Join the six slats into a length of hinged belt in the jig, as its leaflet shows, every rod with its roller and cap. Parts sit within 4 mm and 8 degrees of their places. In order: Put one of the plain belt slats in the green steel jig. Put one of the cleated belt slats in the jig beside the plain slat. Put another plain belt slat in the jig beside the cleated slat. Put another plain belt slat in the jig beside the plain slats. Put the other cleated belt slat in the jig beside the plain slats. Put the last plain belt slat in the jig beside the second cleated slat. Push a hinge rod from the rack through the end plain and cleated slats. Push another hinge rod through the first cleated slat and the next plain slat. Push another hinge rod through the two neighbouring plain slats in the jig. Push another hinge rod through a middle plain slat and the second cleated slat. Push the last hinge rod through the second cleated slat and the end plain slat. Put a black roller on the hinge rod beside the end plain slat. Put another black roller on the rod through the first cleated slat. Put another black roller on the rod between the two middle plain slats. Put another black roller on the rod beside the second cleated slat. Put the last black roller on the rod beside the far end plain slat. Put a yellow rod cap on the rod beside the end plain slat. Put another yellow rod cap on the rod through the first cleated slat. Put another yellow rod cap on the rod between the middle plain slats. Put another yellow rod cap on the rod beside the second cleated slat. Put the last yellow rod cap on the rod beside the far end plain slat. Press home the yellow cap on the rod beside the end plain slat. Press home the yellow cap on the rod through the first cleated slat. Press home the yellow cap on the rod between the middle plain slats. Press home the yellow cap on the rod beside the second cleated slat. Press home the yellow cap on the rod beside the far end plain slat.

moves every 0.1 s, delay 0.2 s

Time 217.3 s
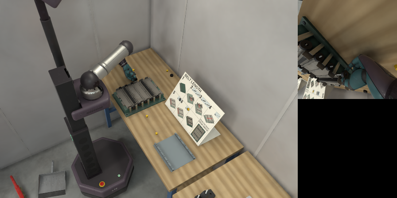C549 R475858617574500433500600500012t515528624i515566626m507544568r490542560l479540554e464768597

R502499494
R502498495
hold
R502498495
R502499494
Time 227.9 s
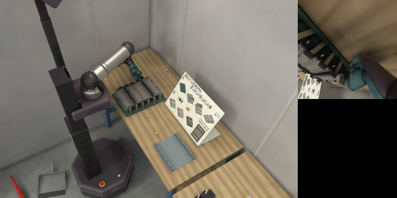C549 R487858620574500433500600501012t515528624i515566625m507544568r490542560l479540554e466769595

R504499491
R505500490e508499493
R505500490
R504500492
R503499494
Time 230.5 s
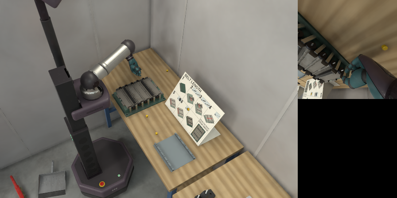C549 R484849624566512426495599512001t515535623i516558624m506543574r490540566l479539559e467764594

R500473436528524513500t500507498i501492498m500500499r500500499l500500499e544445405
R499485425528524513500t500494502i499506502m500500501r500500501l500500501e537452394
R498492419528524514500t500496501i499505501e528459383
R498494416528524514500t500495502e515464375
R498495415529524514500e494460376
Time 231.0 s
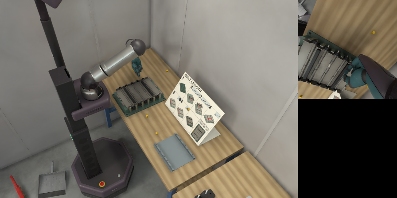C549 R483837602536552423489585552000t515537623i516555624m506543574r490540566l479539559e485739561

R498496415529524514500e470452384
R498496415529524514500e450451395
R498497417528523513500e442462402
R498498420527522512500e441480405
R499501424526522511500e444501404
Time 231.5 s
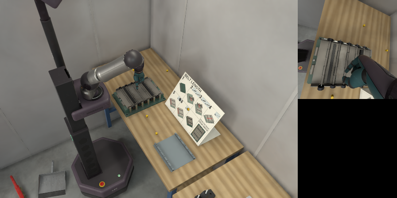C549 R481836568500584445497555584003t515533625i516560625m506544575r490541566l478539560e480721512

R499509428526522512500e448528398
R500522435527523513500e451558395
R500541447528523513500
R499552463527522512500
R495549483521517509500
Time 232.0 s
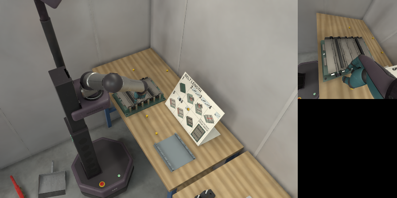C549 R479841540472595486520520596003t515533625i516560625m506544575r490541566l478539560e457723471

R492536499513511506500
R490519509506505503500
R492508512
R494502510
R495500508
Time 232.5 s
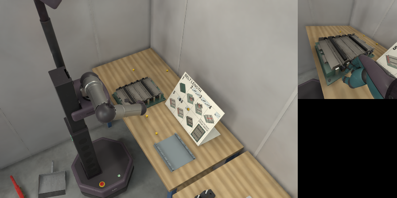C549 R477857536462591515538500593003t515533625i516560625m506544575r490541566l478539560e447754448

hold
Ri500501501
Ri500502501
Ri500503501
hold
Rt500498500i499505501
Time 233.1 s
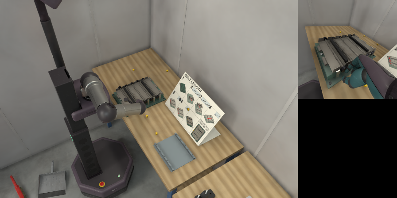C549 R476857538463591515538500592002t515533625i516559625m506543575r490541566l478539560e449754449

R499498499i499506501
R502496494i499507501
R508493485499501500500t500494500i499513501
R515490476498505499500i499512500
R523491468496513497500i500504500
R529495464494521495500i500498500
R532499463491528494500i500496500
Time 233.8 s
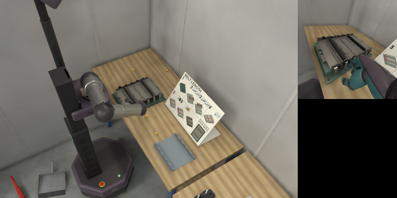C549 R479855533463592515541501591015t515527625i515571626m506544575r490541566l478539560e446752448

R534502462489533493500
R535503463489535492500
R536503462489536492500
R536503463489536492500
R536503464488535492500
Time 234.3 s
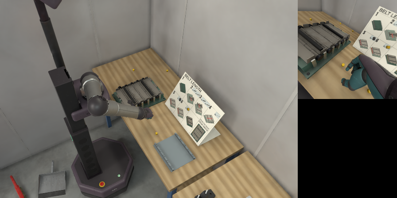C549 R493855517478596515575506566014t515526625i515568626m506543574r490541566l478539560e439741449

R534503466488534492500
R532502468489531493500
R528502472490528494500
R524501476492523495500
R518501482493517496500
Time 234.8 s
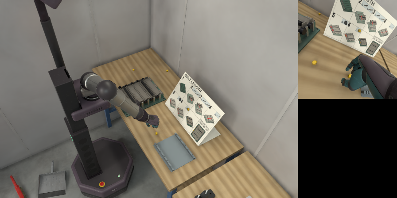C549 R508856502494600507597504522014t515526625i515568626m506543574r490541566l478539560e450727463

R512501487495512497500
R506500493497507498500
R502500497
hold
hold
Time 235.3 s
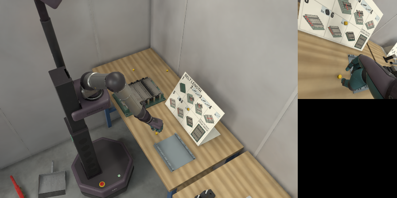C549 R515857495500600501600500501014t515526625i515568626m506543574r490541566l478539560e460724473

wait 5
R499499501
R499500502
hold
hold
hold
R499504500
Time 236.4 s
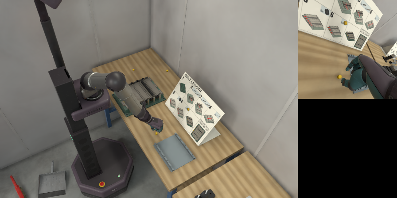C549 R515857495500600500600500500014t515526625i515568626m506543574r490541566l478539560e461724474

R499510500
R499517500
R499522501
R499522501
R498520501t500506500i500493500
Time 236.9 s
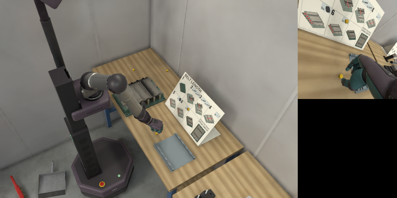C549 R515861495500600500600500500014t515526625i515568626m506543574r490541566l478539560e462726473

R499514500
R499510500i501493500
Rt500505500i501495500
Rt500503499i501494499m500500499r500500499l500500499
Rt500503499m500500497r500500497l500500498
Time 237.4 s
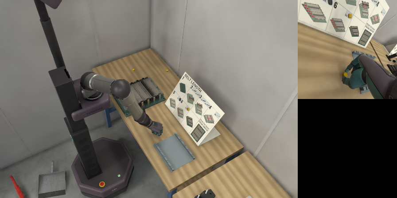C549 R515868495500600500600500500005t515532625i516561626m506543574r490541566l478539560e466733470

Rt500504499i500494499l501500497
Rt500505499m500500497r500500497
hold
R499496500i501496498
R499489500t501504499
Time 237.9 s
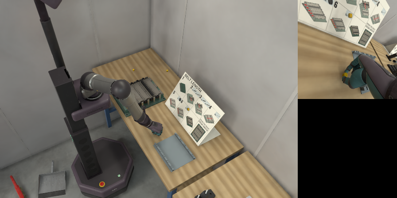C549 R515868495500600500600500500003t515533625i516559626m506543571r490540563l479539557e466734470

R499474500498499501500t501503499i501497499
R500457500495496502500
R500441501491492505500t500504499i500496499
R500430503487488507500t500505499
R500424504485485509500
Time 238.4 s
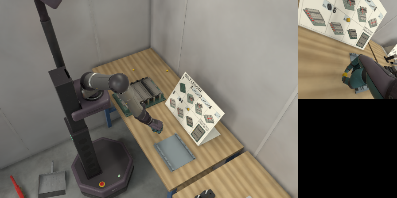C549 R515859495498600497600502503003t515532624i516559626m506543571r490540563l479539557e464727474

R499423506484483509500
R496427510483483510500
R491435516483483510500
R484447526483483510500
R477459535483483510500e462479561
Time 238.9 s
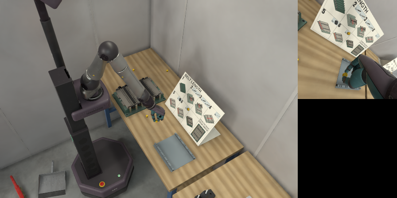C549 R514829496489596474596517522003t515533624i516559626m506543571r490540563l479539557e451700503

R470473544483484510500e464485549
R465485551484484510500e468490538
R460494556484485510500e472493530
R457499561484484510500
R455500565483484509500
